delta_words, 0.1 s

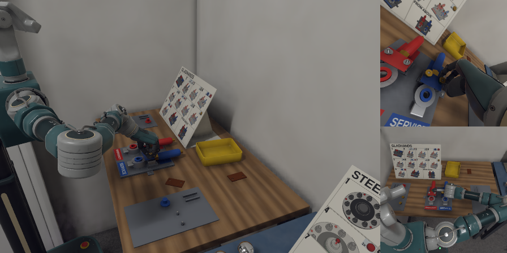R -167 589 893, 2 100 0, 94 -2 34, 0, tips 7 44 121, 26 65 126, 4 48 121, -10 42 57, -22 41 51. Base. Camera 1530, 0 46 89, 100 1 0

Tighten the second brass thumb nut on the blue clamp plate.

R left 2 down 3 away 3 cw 10 tipleft 1t512523489i495481493m501493496r500501499l500501499 B500500500
